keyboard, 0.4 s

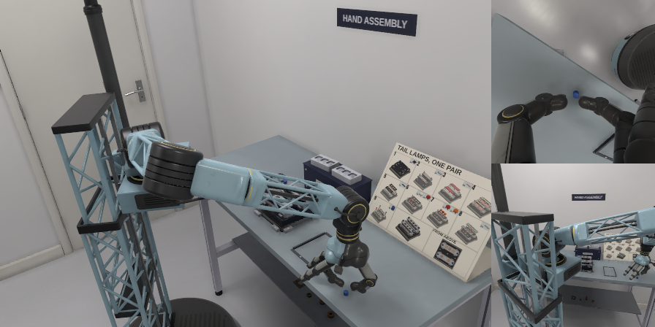R 204 893 909, 0 100 0, -87 0 50, 18, tips 0 -22 158, 30 124 157, 0 19 160, -30 124 157. Base. Camera 936, -5 46 89, 99 10 0

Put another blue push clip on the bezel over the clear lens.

> a2 f9 w9
